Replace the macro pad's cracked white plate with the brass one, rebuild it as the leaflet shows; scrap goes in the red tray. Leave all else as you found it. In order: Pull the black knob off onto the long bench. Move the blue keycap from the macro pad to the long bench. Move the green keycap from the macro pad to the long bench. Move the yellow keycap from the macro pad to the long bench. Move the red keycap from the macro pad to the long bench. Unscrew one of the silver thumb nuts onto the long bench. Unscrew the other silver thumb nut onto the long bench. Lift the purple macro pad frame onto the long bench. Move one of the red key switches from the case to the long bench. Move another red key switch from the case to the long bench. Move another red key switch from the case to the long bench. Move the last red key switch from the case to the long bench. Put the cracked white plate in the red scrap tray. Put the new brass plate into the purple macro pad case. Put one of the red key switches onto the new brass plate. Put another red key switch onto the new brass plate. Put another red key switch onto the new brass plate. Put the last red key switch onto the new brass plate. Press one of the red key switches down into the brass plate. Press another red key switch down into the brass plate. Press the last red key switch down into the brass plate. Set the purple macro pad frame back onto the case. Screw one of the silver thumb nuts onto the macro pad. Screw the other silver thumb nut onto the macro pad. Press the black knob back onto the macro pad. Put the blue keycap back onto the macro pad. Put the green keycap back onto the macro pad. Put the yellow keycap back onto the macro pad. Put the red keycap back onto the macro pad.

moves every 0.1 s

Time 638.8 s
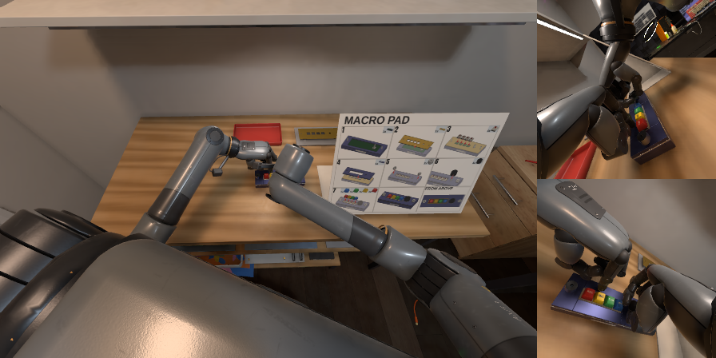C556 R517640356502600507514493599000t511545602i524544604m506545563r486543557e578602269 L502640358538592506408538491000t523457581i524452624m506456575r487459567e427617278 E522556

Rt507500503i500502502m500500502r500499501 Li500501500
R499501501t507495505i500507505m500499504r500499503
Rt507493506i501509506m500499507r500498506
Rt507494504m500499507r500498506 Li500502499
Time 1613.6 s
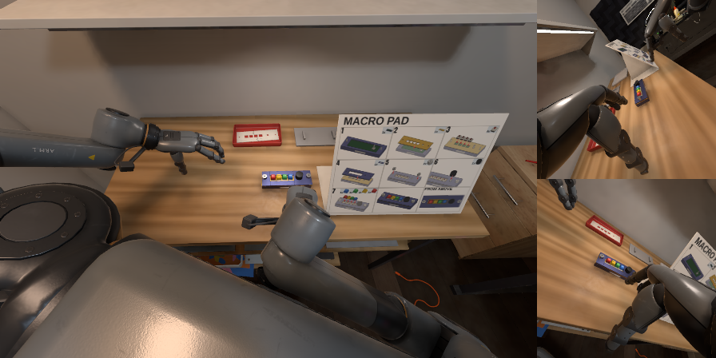C556 R516621310502600506517494598070t517487622i529604624m506544575r487540567e578616244 L452620346521598507405522478096t517513622i529394624m506393625r482394621e385526281 E522556

done
